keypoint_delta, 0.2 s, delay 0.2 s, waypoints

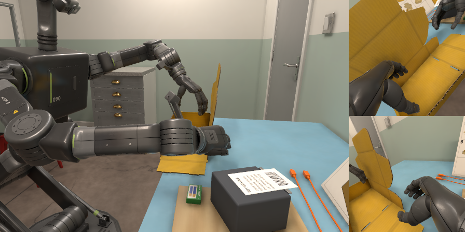R 90 275 646, -6 61 79, 97 -17 19, 46, tips 15 16 124, 21 77 126, 4 77 125, -13 78 122, -28 80 109. L 58 253 916, -4 100 -9, -89 0 46, 84, tips 14 3 124, 21 -96 126, 4 -97 125, -13 -96 121, -27 -96 107. Base. Camera 356, 0 29 96, 100 0 0

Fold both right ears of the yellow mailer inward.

R500500500496501500505500502t500499500i500500500m500500500r500500500l500500500 L500571498496501503502500495t500500500i500500500m500500500r500500500l500499500 B500500500
